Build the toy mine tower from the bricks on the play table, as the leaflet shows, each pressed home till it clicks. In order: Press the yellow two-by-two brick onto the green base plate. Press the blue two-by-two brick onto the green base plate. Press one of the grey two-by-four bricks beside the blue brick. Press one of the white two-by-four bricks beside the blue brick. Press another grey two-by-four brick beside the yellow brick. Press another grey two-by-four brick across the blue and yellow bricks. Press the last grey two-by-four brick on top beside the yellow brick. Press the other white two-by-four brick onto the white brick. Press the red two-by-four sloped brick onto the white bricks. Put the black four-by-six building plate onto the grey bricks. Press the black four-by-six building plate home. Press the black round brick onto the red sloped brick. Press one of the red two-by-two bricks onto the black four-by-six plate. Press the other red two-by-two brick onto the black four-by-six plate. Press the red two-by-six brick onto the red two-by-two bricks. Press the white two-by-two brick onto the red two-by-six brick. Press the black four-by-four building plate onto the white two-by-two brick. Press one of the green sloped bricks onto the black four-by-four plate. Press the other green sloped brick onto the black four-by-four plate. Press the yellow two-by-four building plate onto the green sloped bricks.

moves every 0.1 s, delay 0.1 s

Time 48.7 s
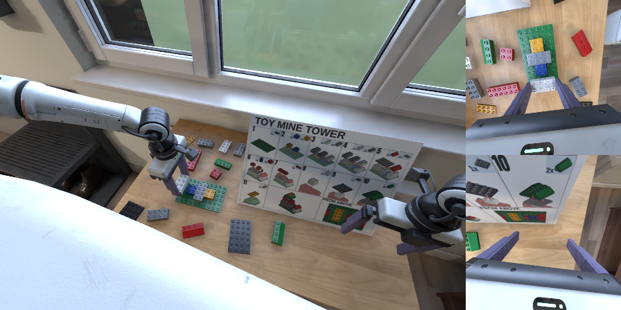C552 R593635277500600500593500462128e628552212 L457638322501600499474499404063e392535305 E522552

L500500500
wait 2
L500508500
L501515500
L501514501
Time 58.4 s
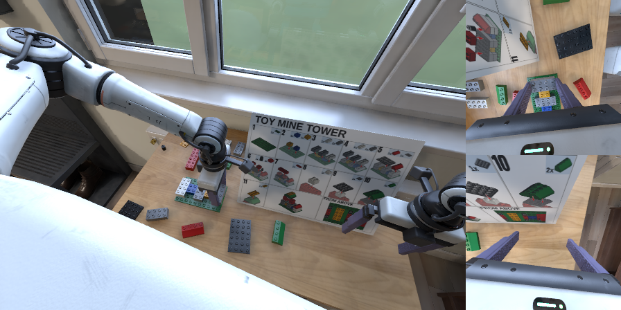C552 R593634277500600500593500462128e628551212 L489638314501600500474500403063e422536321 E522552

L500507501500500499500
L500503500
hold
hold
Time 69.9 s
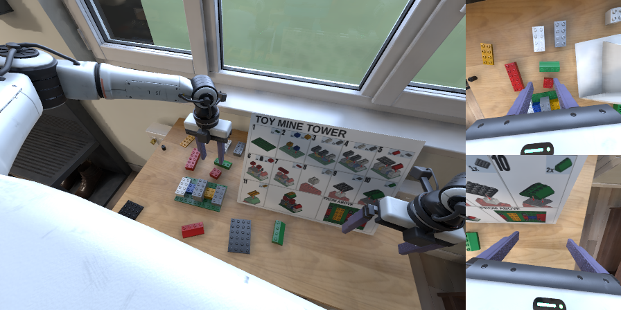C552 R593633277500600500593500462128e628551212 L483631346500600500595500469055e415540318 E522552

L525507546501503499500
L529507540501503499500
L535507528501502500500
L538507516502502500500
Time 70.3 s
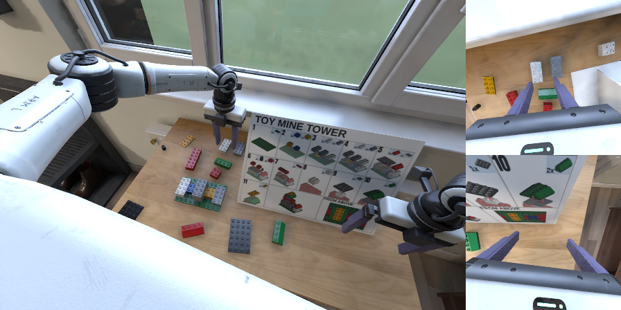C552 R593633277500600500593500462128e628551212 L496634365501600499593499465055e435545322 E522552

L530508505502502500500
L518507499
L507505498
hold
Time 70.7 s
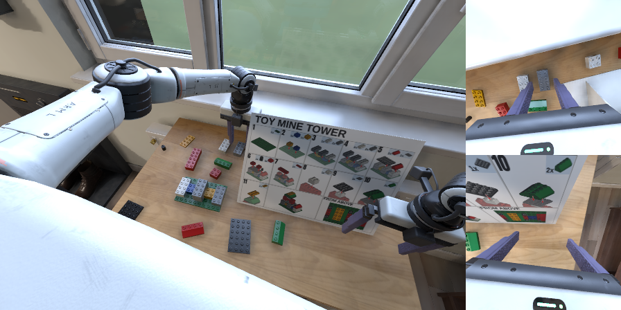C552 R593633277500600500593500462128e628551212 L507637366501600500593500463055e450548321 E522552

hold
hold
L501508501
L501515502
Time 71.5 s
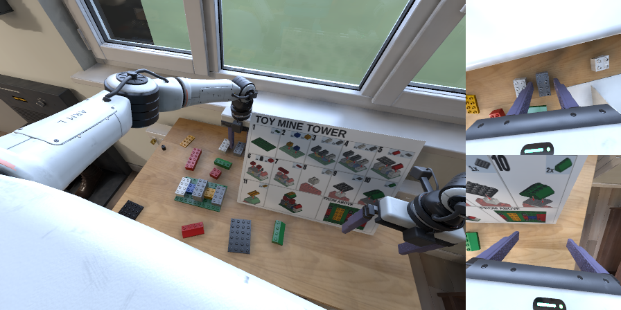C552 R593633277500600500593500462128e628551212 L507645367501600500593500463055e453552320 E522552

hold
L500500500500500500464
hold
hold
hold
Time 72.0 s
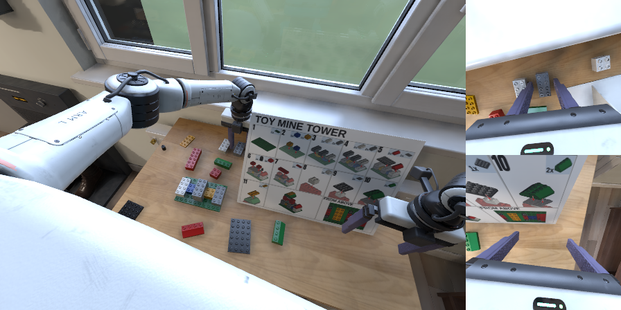C552 R593633277500600500593500462128e628551212 L507645367501600501593500463055e453553320 E522552

hold
hold
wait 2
L498489500
L493479501
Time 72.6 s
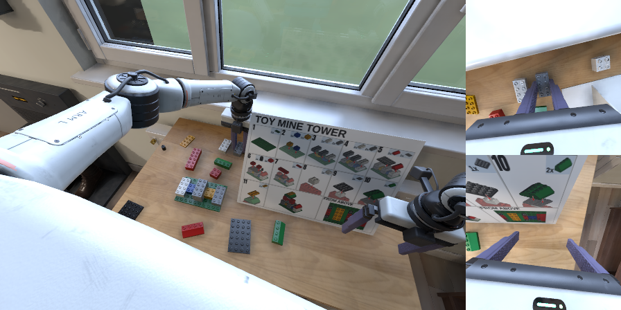C552 R593633277500600500593500462128e628551212 L507645367501600501593500463031e453553320 E522552

L480475505500499500500
L467477505499498500500
L457482499499498500500
L454488488500498500500e448485498
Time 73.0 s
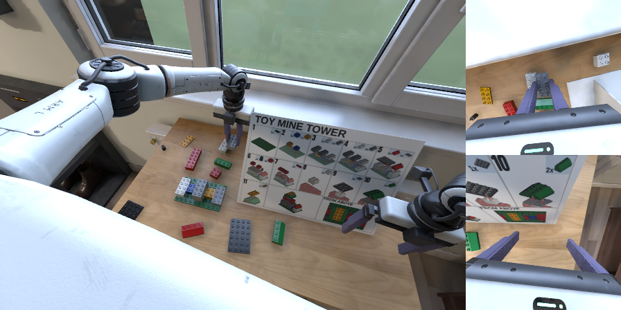C552 R593634277500600500593500462128e628551212 L498635369501600501593500464031e442547322 E522552

L463491472500498500500
L476492459499498501500
L489493450499497501500
L498494447
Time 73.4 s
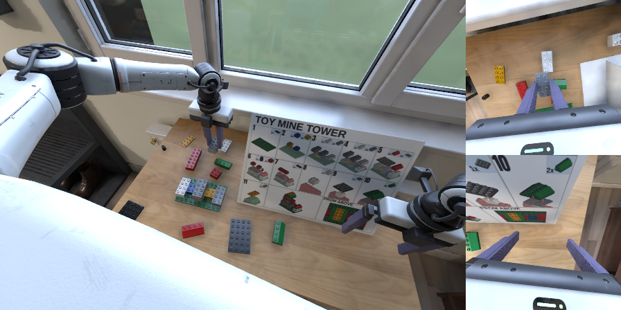C552 R593634277500600500593500462128e628551212 L482631357501600502594500467031e420541320 E522552

L504493446499498501500
L507493447498497501500
L509502449e500501500
L511512453499498500500e505505502
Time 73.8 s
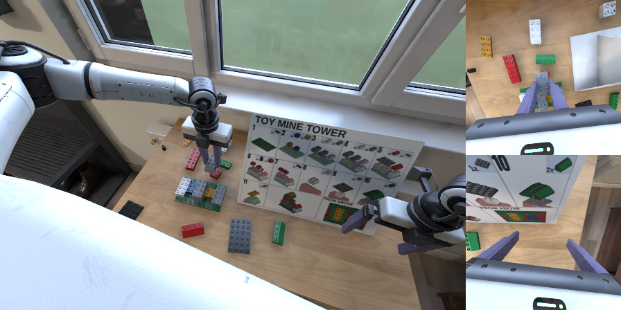C552 R593634277500600500593500462128e628551212 L483627334500600502596500471031e412539317 E522552

L511516461e510509503
L509517469499499500500e511510503
L506517481
L504515492
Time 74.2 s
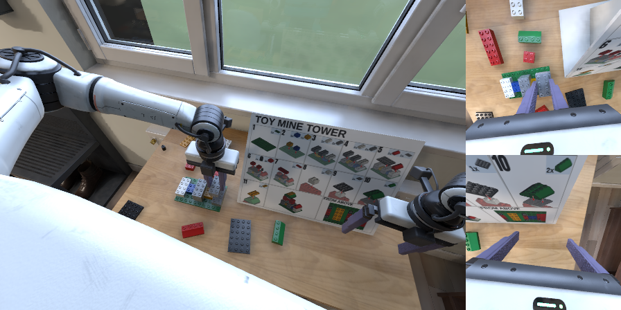C552 R593633277500600500593500462128e628551212 L487633316500600501596501473031e416542318 E522552

L502509499
hold
L500500500
hold
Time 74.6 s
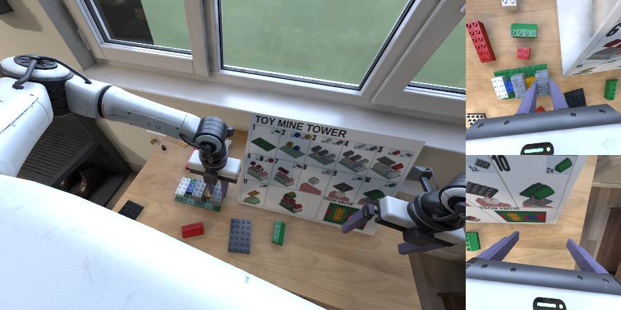C552 R593633277500600500593500462128e628551212 L488637314500600500596500473031e418545319 E522552

hold
L500500501501499500500
L501499501
L501500501500499500500
hold
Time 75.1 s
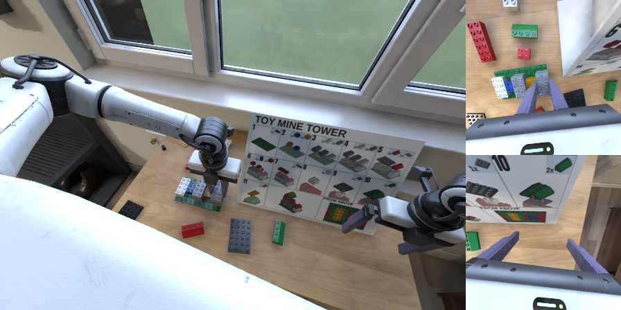C552 R593633277500600500593500462128e628551212 L488637314500600501597500474031e418545319 E522552

L500500500
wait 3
L500501501
L500504501
L500506500
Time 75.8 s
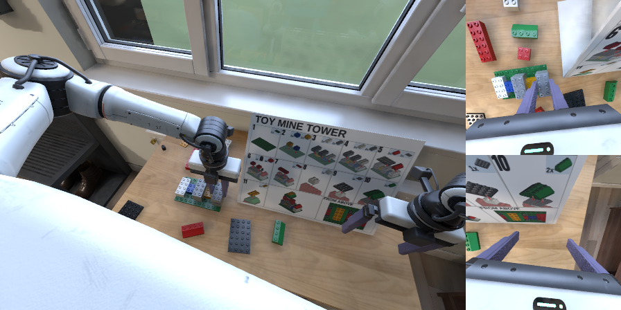C552 R593633277500600500593500462128e628551212 L488637315500600501597500475031e418545319 E522552

L500509500500500499500
L500512500
L500513500
hold
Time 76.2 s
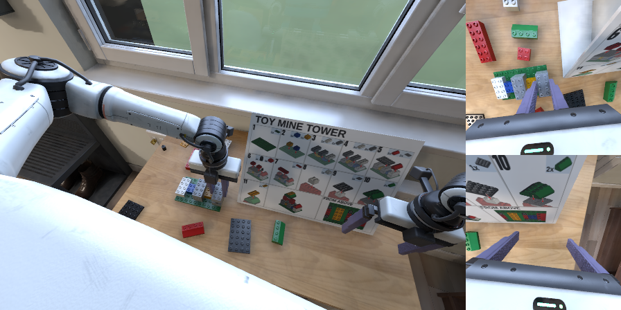C552 R593634278500600500593500462128e628551213 L488638316501600501597500475031e418545319 E522552

hold
hold
L499505499
L498499499500501500500
L498498498
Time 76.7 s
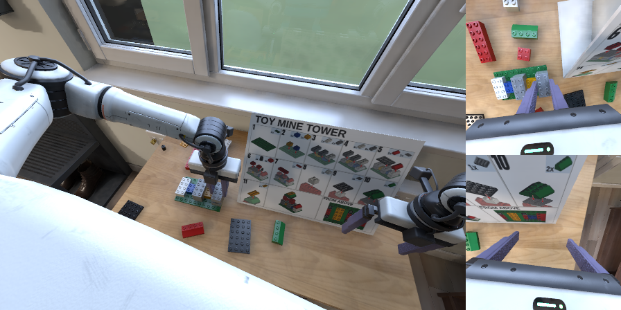C552 R593634277500600500593500462128e628551212 L488638315501600501597500474031e417545318 E522552

L498498498
L498499498
L499500498
L501501499
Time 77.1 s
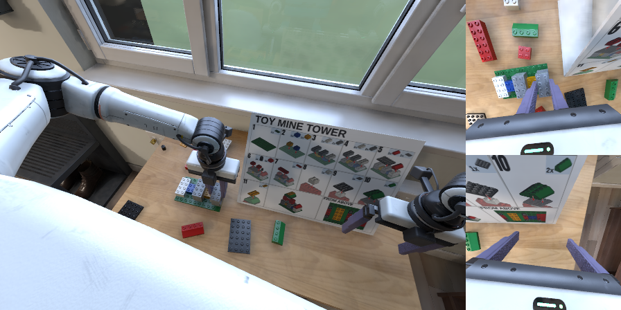C552 R593633277500600500593500462128e628551212 L487637314501600501596500474031e416545318 E522552

L502501500
L502500501
L502499502
L500499502
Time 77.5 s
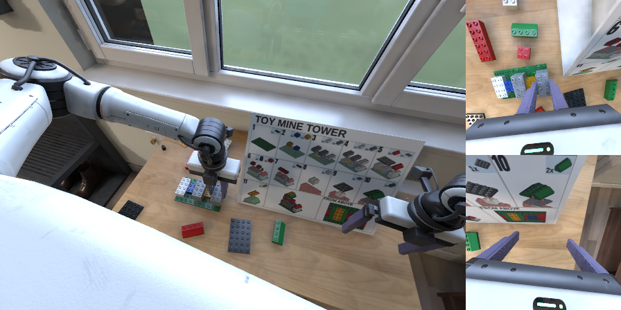C552 R593633277500600500593500462128e628551212 L488637314500600501597500474031e417545318 E522552

hold
hold
L500501500
L500503500
L500505500
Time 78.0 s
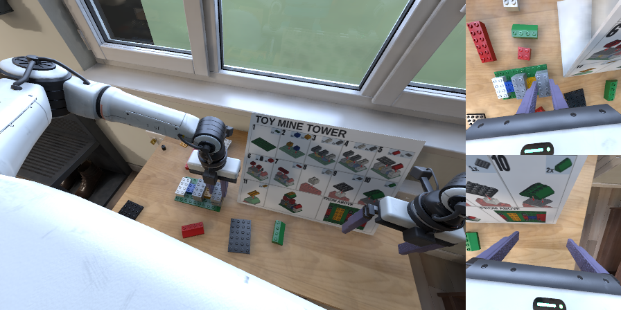C552 R593633277500600500593500462128e628551212 L488637315501600501596500474031e417545318 E522552

L500507500
L500510500
L500511500
hold
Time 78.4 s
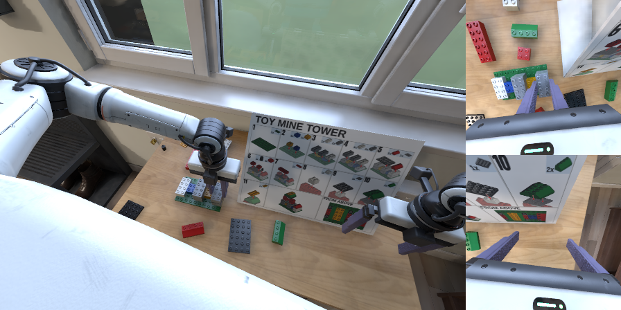C552 R593633278500600500593500462128e628551212 L488638315501600501596499474031e417546319 E522552

hold
L500510500
L500511500
hold
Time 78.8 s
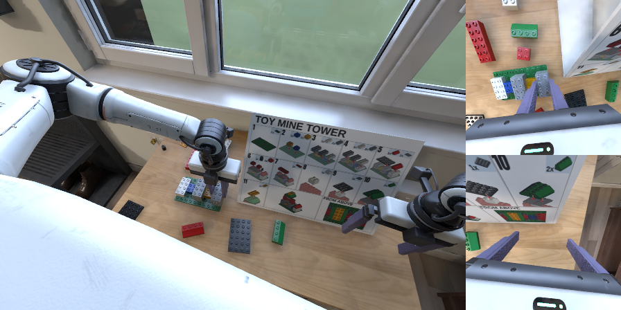C552 R593634277500600500593500462128e628551212 L488639315500600502597500474031e418546319 E522552

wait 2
L500504500
L500499500499500500514
L500498499499500500510
hold
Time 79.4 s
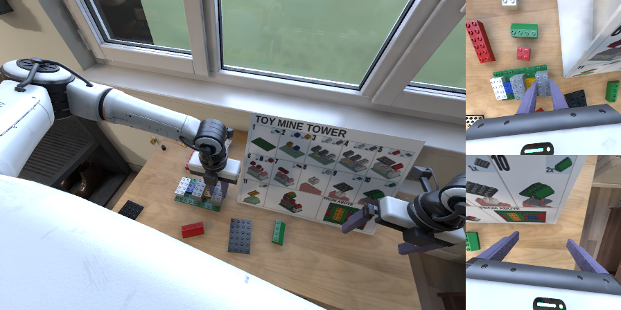C552 R593633277500600500593500462128e628551212 L488639315500600501597500474031e417546318 E522552

hold
L500498501
L499489501e498490501
L498479501
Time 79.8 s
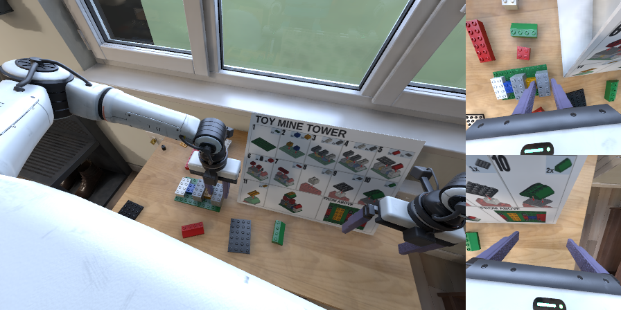C552 R593633277500600500593500462128e628551212 L488638314500600501597500474041e417546318 E522552

L496481506
L493489515500501500514
L489493530500502500500
L487494541500503500500
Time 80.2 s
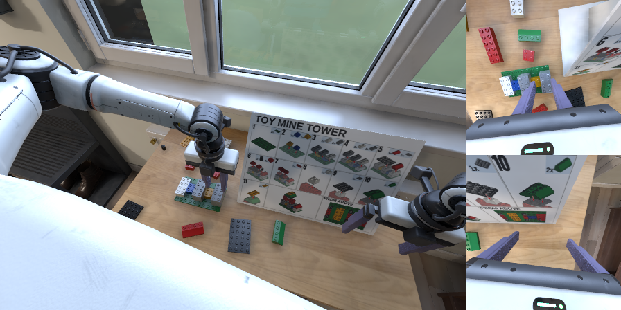C552 R593633277500600500593500462128e628551212 L486630318501600501596500473041e414541318 E522552

L489499546500503500500
L492505549500503500500
L497509549500503500500
L502511548501503500500
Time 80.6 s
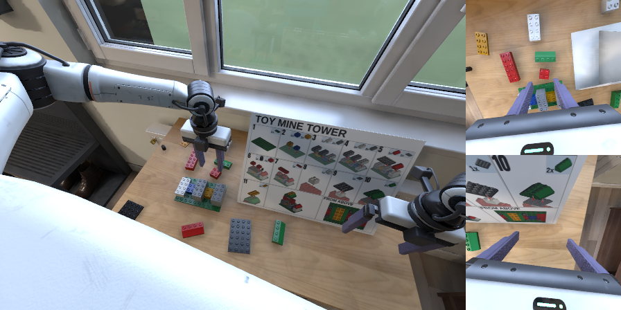C552 R593633277500600500593500462128e628551212 L481630338501600500595499469055e413540317 E522552

L510510549501503500500
L516509549501503500500e537506509
L519509543501503500500
L519507535501503500500
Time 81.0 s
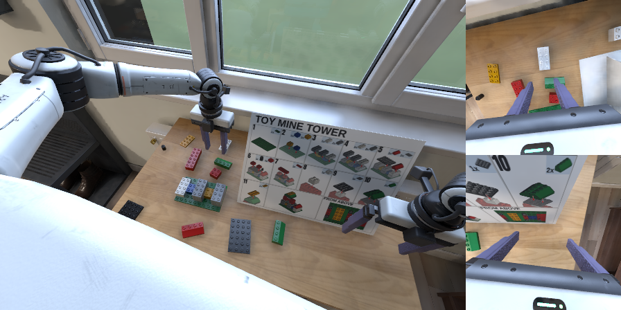C552 R593633277500600500593500462128e628551212 L485635360501600500594499465055e425544321 E522552

L515507523
L511507514502501500500
L507505506
hold
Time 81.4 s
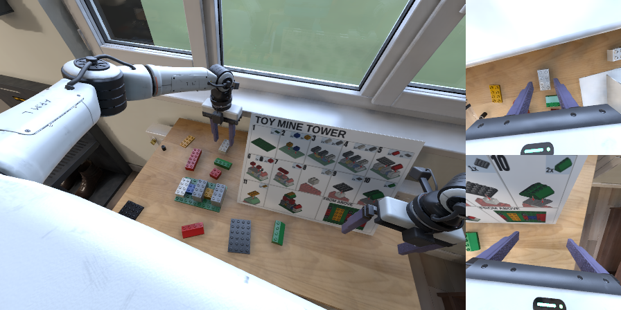C552 R593634277500600500593500462128e628551212 L492638371501600500592499462055e439547322 E522552

L500501500
hold
hold
hold
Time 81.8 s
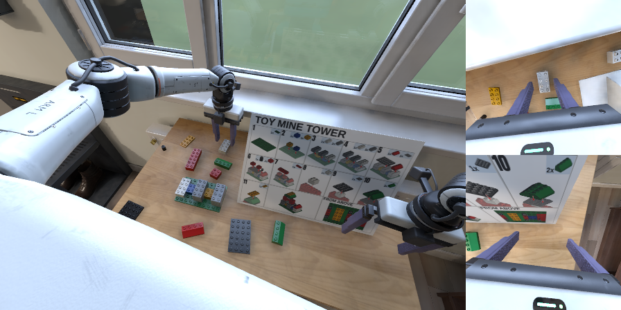C552 R593634277500600500593500462128e628551212 L492639371501600501592500462055e440548322 E522552

L500507500500501500500
L500513500
L500515500
L500512500
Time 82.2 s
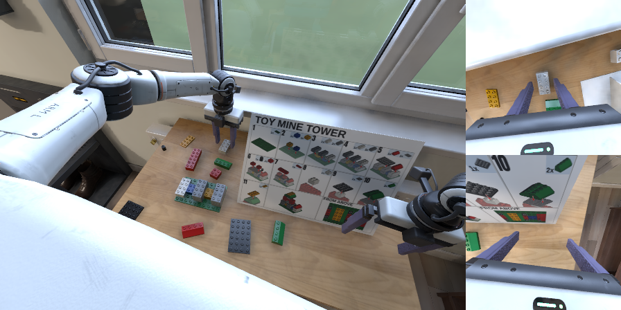C552 R593634277500600500593500462128e628551212 L492642371501600501592500461055e441549322 E522552

L500507499
L500502500
hold
L500500501500500500464
hold
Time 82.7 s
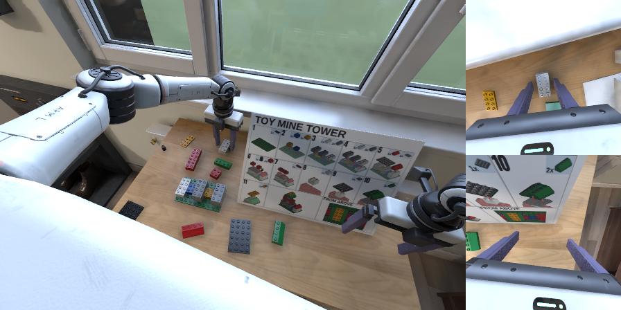C552 R593634277500600500593500462128e628551212 L492645371501600501592500461055e442551321 E522552

hold
hold
hold
hold
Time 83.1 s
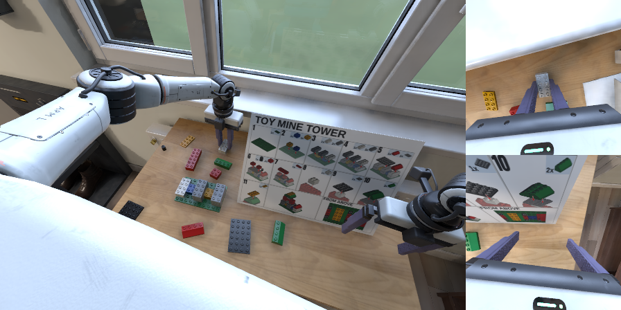C552 R593634277500600500593500462128e628551212 L492645371501600501592500461031e442551321 E522552

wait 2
L499489498
L497478495
L489475486499499500500
L482477476499498500500
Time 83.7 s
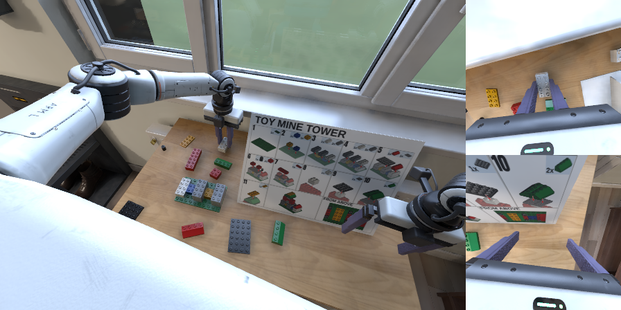C552 R593634277500600500593500462128e628551212 L492640370501600501592500461031e438548322 E522552

L476481469499497500500
L472485464499497500500
L470487460499497500500
L469488459499496501500
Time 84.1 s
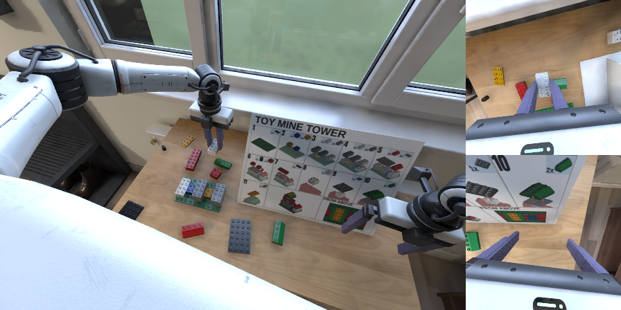C552 R593634277500600500593500462128e628551212 L482631358501600502593500464031e420542320 E522552

L471490459499496501500e461489483
L472494458498497500500
L472503458498497500500
L472513459499496501500
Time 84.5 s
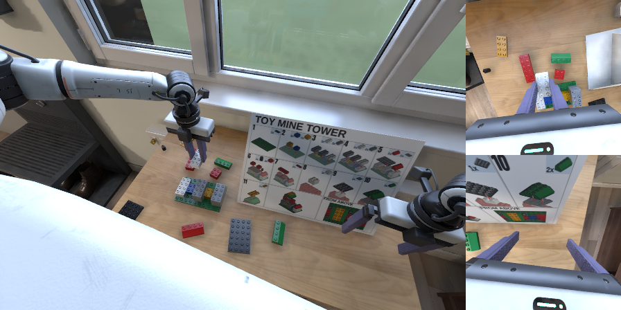C552 R593634277500600500593500462128e628551212 L469627339501600502595500469031e401537312 E522552

L476517468
L483515479499498500500
L491514489
L497513495
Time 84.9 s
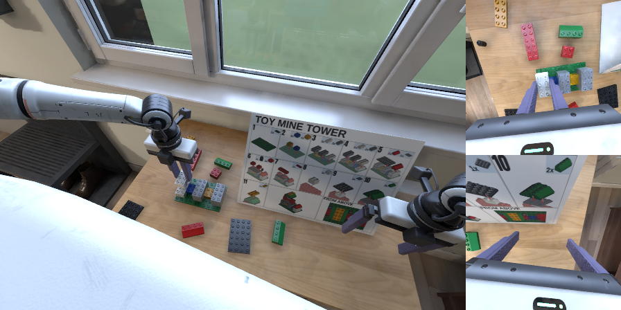C552 R593634277500600500593500462128e628551212 L458633325501600501596500473031e391539304 E522552

L499509498
hold
hold
hold
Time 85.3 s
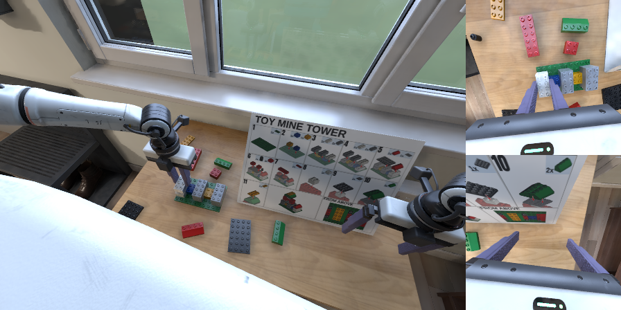C552 R593634277500600500593500462128e628551212 L457636324501600501596500474031e391541304 E522552

L499501499
L498502498
L499501498
L500500499
hold
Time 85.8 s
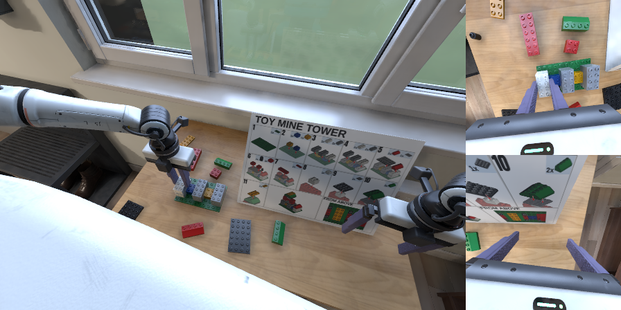C552 R593634277500600500593500462128e628551212 L457637323501600501596500474031e390541304 E522552

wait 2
L500501500
L500503499
L500505499
L500506500
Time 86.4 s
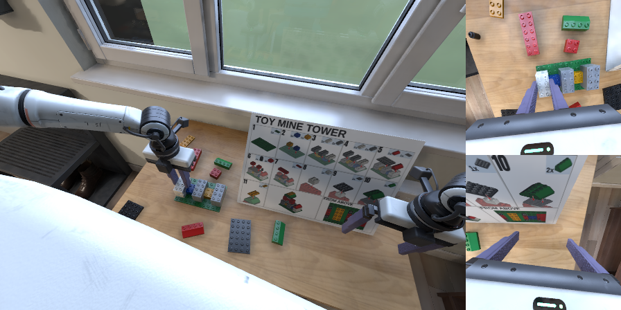C552 R593634277500600500593500462128e628551212 L457637323500600501596500474031e390541304 E522552

L500510500
L499513499500500500500
L499513499
hold
